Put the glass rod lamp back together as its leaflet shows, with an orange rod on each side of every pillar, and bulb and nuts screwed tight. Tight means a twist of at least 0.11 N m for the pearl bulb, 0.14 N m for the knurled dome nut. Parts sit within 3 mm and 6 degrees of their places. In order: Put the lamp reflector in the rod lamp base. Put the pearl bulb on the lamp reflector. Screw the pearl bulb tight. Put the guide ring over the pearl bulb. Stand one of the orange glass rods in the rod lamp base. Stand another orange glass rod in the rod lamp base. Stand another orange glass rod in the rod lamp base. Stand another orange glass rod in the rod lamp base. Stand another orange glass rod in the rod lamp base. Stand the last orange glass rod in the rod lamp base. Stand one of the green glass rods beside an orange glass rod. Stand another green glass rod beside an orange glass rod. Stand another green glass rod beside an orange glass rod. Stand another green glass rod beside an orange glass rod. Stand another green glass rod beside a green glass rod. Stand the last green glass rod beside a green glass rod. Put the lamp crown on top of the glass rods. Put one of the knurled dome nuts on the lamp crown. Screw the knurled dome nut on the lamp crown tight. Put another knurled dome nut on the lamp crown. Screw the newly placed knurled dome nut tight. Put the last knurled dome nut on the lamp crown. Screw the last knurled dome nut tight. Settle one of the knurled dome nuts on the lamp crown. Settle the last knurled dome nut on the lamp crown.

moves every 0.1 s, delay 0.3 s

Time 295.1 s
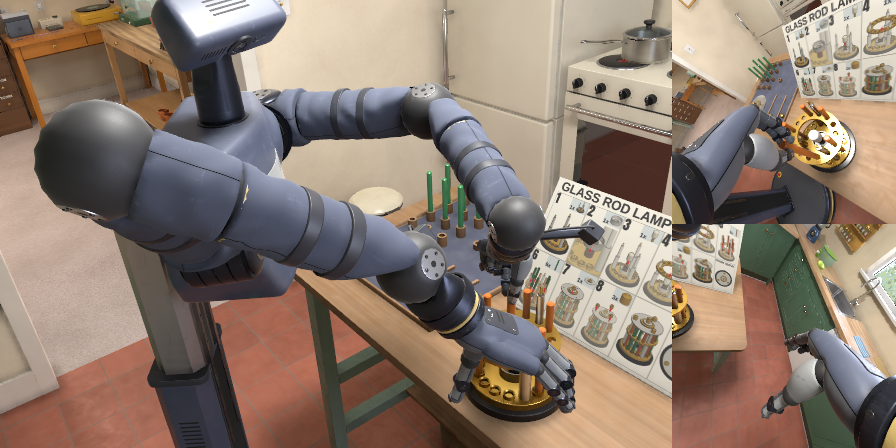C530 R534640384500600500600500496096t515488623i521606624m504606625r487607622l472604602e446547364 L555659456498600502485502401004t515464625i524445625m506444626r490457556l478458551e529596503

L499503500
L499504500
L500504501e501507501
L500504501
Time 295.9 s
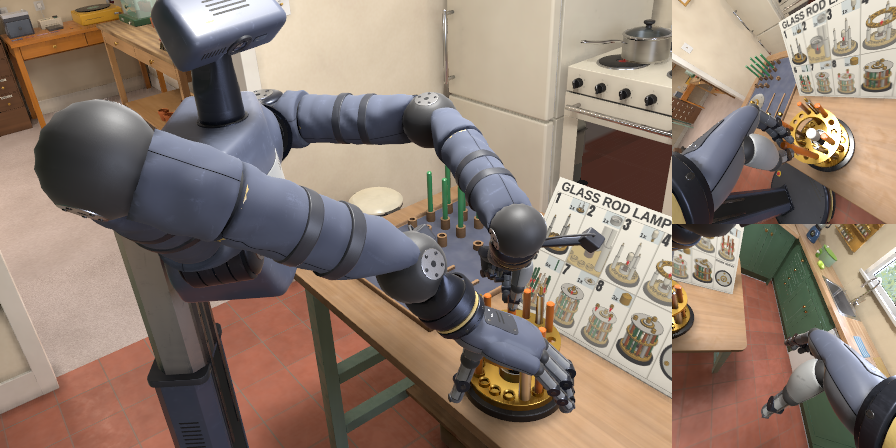C530 R534640384500600500600500496096t515488623i521606624m504606625r487607622l472604602e446547363 L555663456497600502485501401004t515464625i524445625m506444626r490457556l478458551e530601504

hold
L500505500
L500510500
L500513500
L500513500e500513499
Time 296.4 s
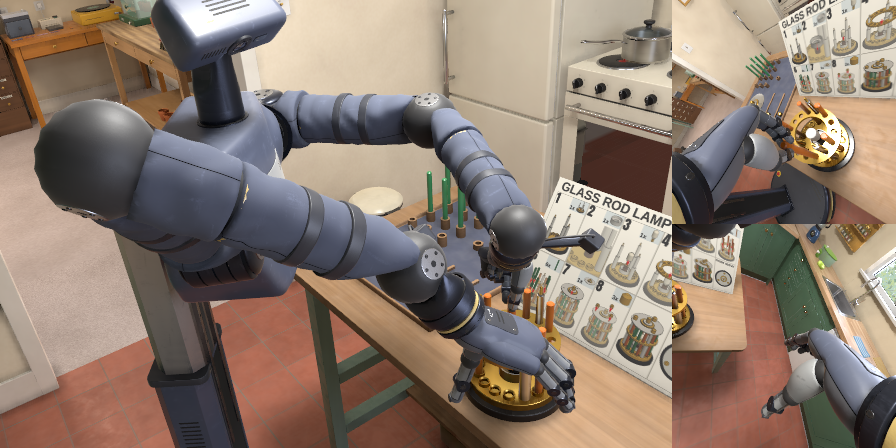C530 R534640384500600500600500496096t515488623i521606624m504606625r487607622l472604602e446547363 L555664456497600502485501401004t515464625i524445625m506444626r490457556l478458551e530601504

L499513500
L499512500t501488496m500508496e499514499
Re499502499 L500512500
L500513500
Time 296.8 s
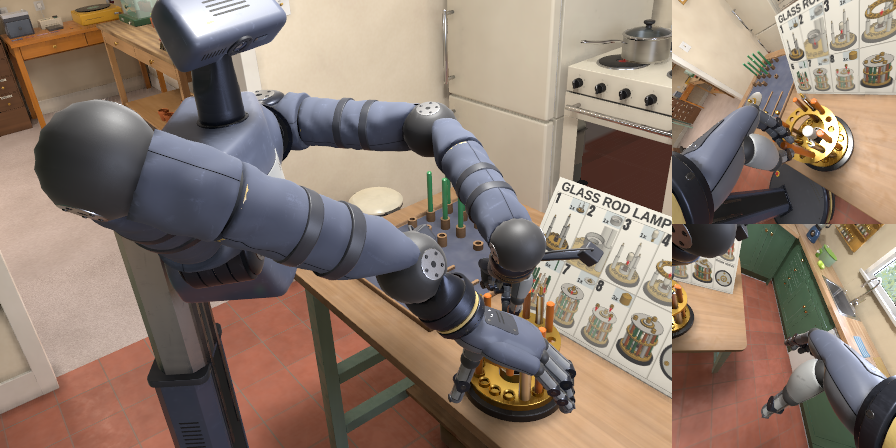C530 R534640384500600500600500496096t515488623i521606624m504606625r487607622l472604602e446548364 L555669456497600502485501401004t515464625i524445625m506444626r490457556l478458551e530606503

L500513500501500500500
L500511500e498510497
L499513501
L500512501
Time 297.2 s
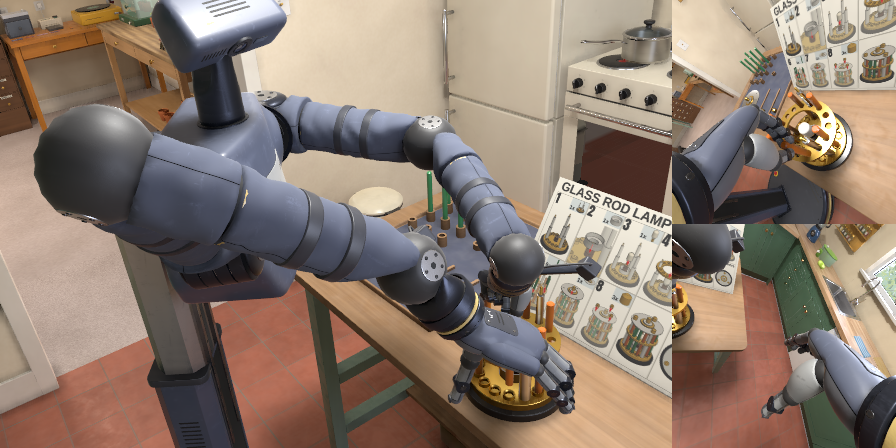C530 R534641384500600500600500496096t515488623i521606624m504606625r487607622l472604602e446548363 L555674455497600502485502401004t515464625i524445625m506444626r490457556l478458551e530611503

L501510501
L500509500e498510500
hold
hold
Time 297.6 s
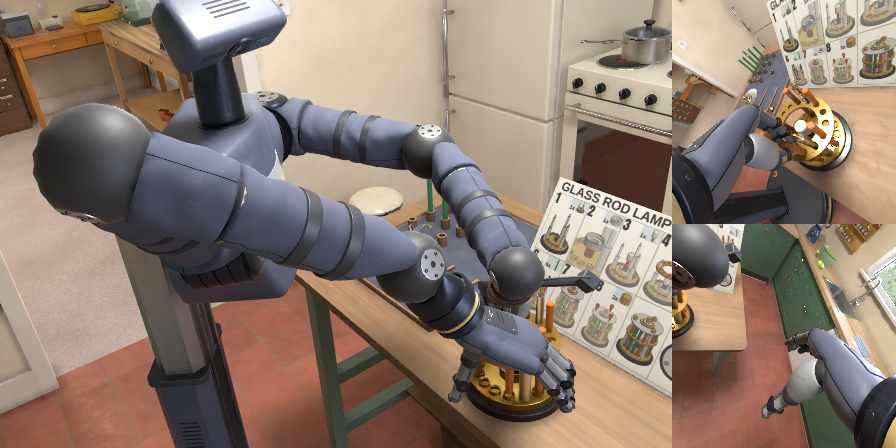C530 R534640384500600500600500496096t515488623i521606624m504606625r487607622l472604602e446548364 L555680456497600503485502401004t515464625i524445625m506444626r490457556l478458551e529615502

hold
hold
hold
Lt501493498i499503499m500504498
Lt501500500i500501500m500501500
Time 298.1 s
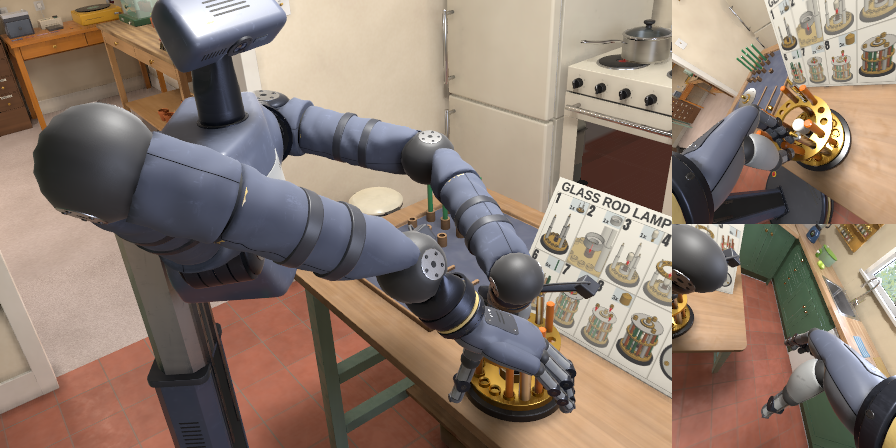C530 R534640384500600500600500496096t515488623i521606624m504606625r487607622l472604602e446548363 L555681456497600503485502401004t515464625i524445625m506444626r490457556l478458551e528617502

Lt500502500i500498500m500498500
Lt500503500i500497500m500497500
Lt499503500i500496500m500496500
Lt500507500i500492500m500491500r500501502l500501501
Lt500509499i500489500m500489499r500500504l501502505
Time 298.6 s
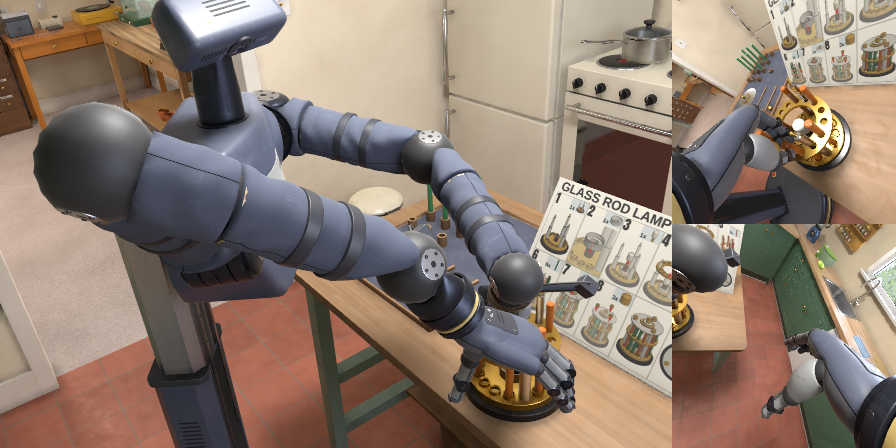C530 R534640384500600500600500496096t515488623i521606624m504606625r487607622l472604602e446548363 L555681455497600503485502401009t515467625i524443625m506442626r490457556l478458551e528617502

Lr500501504l500501503
Lr500502506l501502505
Lt500501500i499498500m500499500r500502505l500501504
Lr500501504
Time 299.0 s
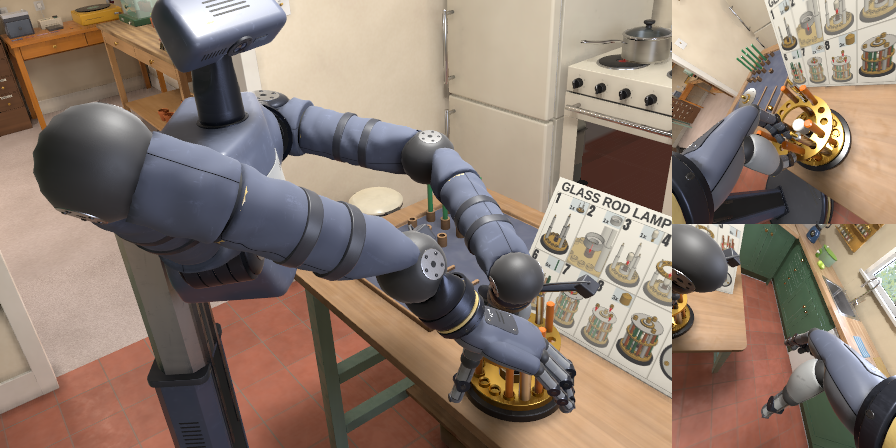C530 R534640384500600500600500496096t515488623i521606624m504606625r487607622l472604602e446548363 L555681455497600503485502401027t515475624i524433625m506432625r490458559l478460555e528617502

Lr500500502
Lr500500502l500500501
hold
hold
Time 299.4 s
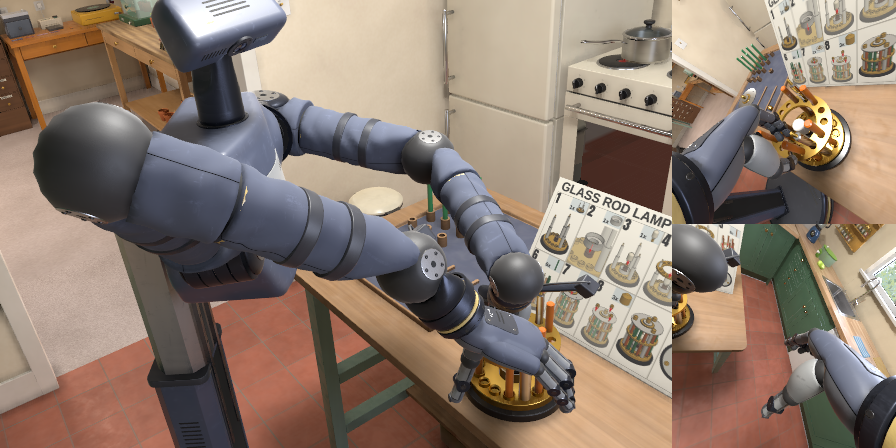C530 R534640384500600500600500496096t515488623i521606624m504606625r487607622l472604602e446548363 L555681456497600503485502401030t515476624i523431625m507431625r490460564l478461558e528617502

L499495500t500501500i500499500m500499500l501500501
L499488500
L500483499e502486500
L500480500
L500479500e502480500
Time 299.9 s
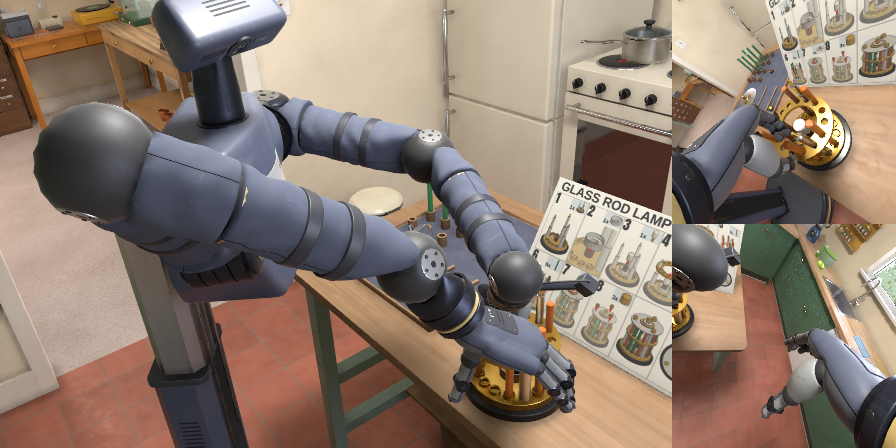C530 R534640384500600500600500496096t515488623i521606624m504606625r487607622l472604602e446548363 L554679455497600503485502401031t515476624i523430625m507430625r490460566l479461560e529616503

L500479502
L501479509500501500500e505478510
L502480517500504501500
L502487524500506501500
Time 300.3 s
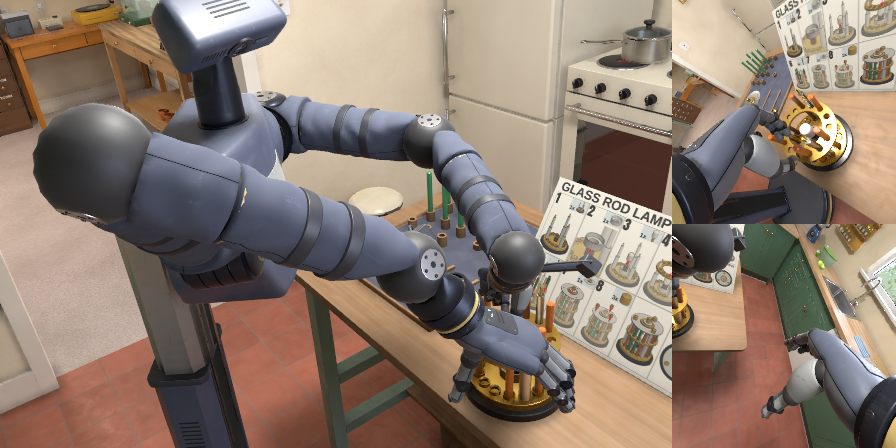C530 R534640384500600500600500496096t515488623i521606624m504606625r487607622l472604602e446548364 L555670455498600503485502401032t515477624i523430625m507430625r490460566l479461560e530608503

L500496530500507500500
L502501536500508500500
L505502540500510500500
L505502544500511500500e506484545
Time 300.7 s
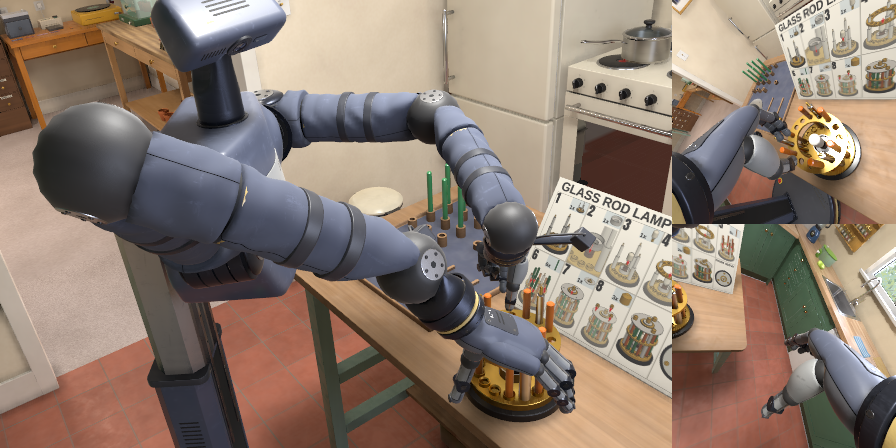C530 R534640384500600500600500496096t515488623i521606624m504606625r487607622l472604602e446548363 L555665463497600503478502402032t515477624i523430625m507430625r490460566l479461560e533602511

L503502546500511500500e501471543
L502502547500511500500e498469541
L502502546500511500500
L503503547500511500500
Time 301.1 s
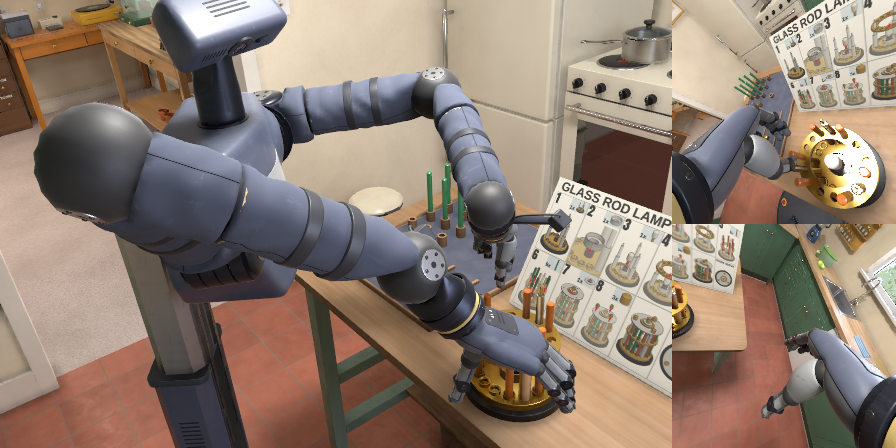C530 R534641384500600500600500496096t515488623i521606624m504606625r487607622l472604602e446548364 L556666484498600502462502408032t515477624i523430625m507430625r490460566l479461560e536593534

L503503548500511500500
L503503547500511500500
L502503546500511500500
L502502546500511500500
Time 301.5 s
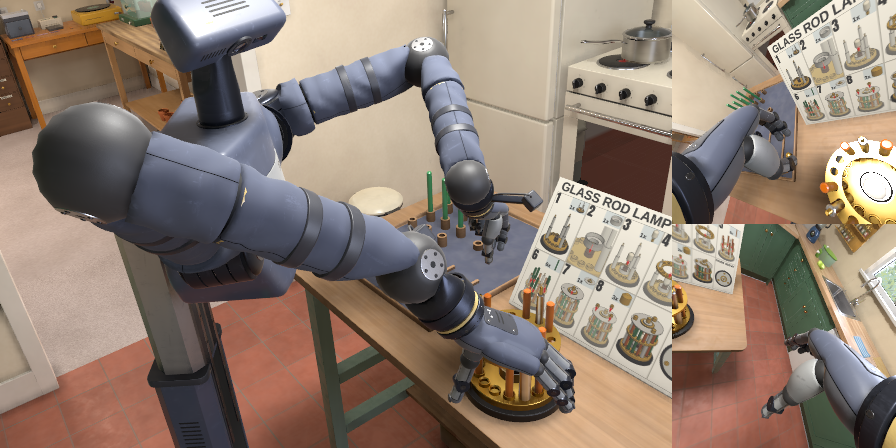C530 R534640384500600500600500496096t515488623i521606624m504606625r487607622l472604602e446548363 L557667505499600502446502416032t515477624i523430625m507430625r490460566l479461560e533587554

L502501547500511500500
L503500548500511500500
L504500547500511500500
L504501546500511500500e463512551
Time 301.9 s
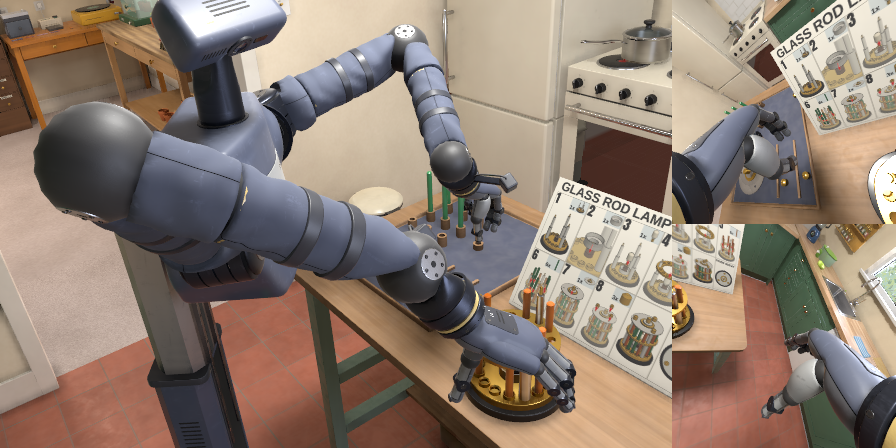C530 R534640384500600500600500496096t515488623i521606624m504606625r487607622l472604602e446548363 L557668522499600502434501425032t515477624i523430625m507430625r490460566l479461560e527586570

L504502546500511500500
L502504546499511500500e455520546
L502504544499512500500e452524542
L501504545500512500500
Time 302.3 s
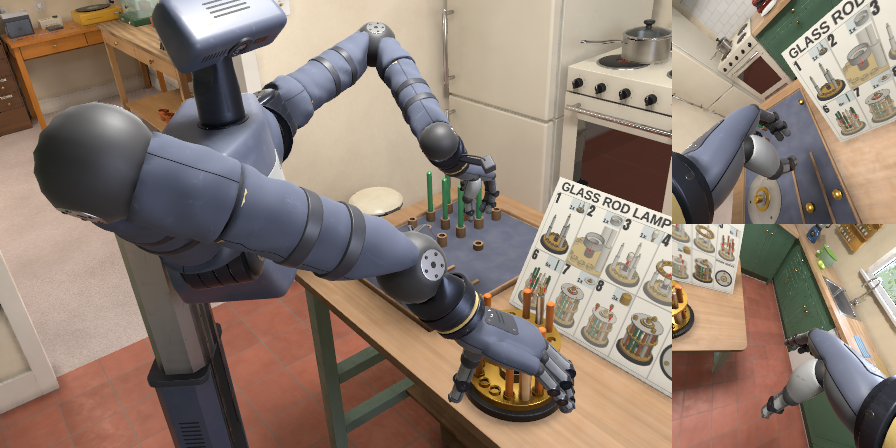C530 R534640384500600500600500496096t515488623i521606624m504606625r487607622l472604602e446548364 L559669545499600502421501439032t515477624i523430625m507430625r490460566l479461560e508589597

L503503547500511499500
L503502546500511499500
L502503545500511500500
L502503545500511500500
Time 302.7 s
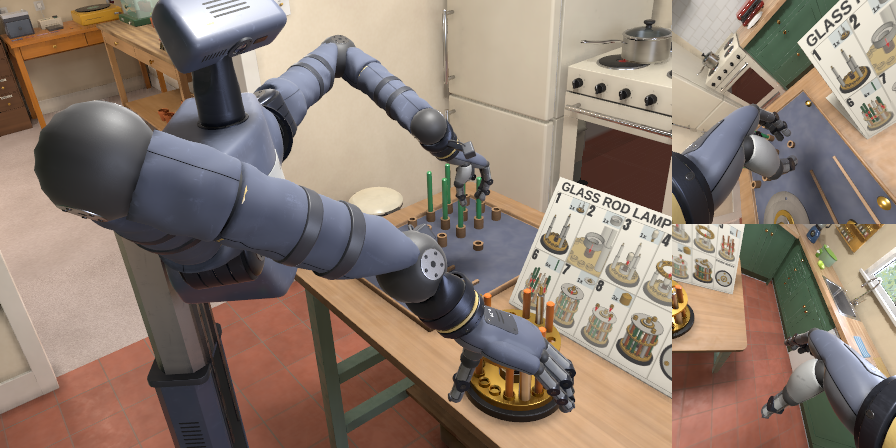C530 R534640384500600500600500496096t515488623i521606624m504606625r487607622l472604602e446548364 L559670563499600501412500452032t515477624i523430625m507430625r490460566l479461560e492596609

L502504546500511500500
L503504545500511500500
L504504542500510500500
L504505537500509500500
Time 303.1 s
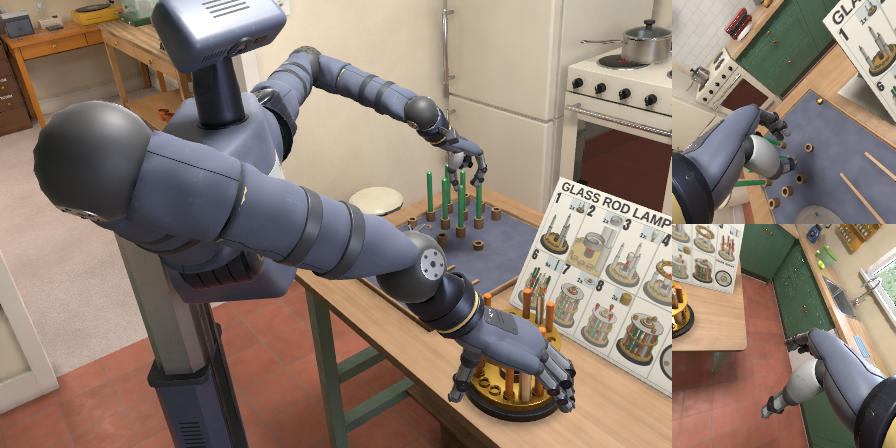C530 R534640384500600500600500496096t515488623i521606624m504606625r487607622l472604602e446548364 L560672585499600501405500469032t515477624i523430625m507430625r490460566l479461560e469603617

L503507531500508499500
L501514525500506499500
L500521519500504500500
L500525512500503500500
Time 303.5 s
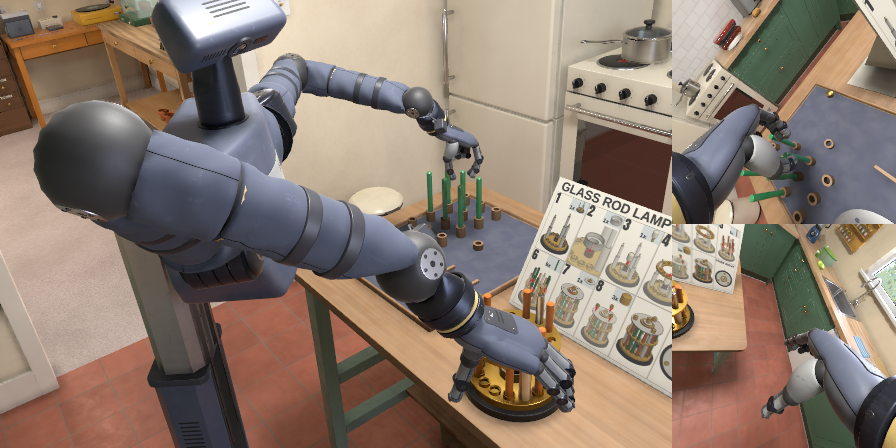C530 R534640384500600500600500496096t515488623i521606624m504606625r487607622l472604602e446548364 L561674600499600500402499481032t515477624i523430625m507430625r490460566l479461560e463606618

L499525505
L499519501
L500512500
L499506500
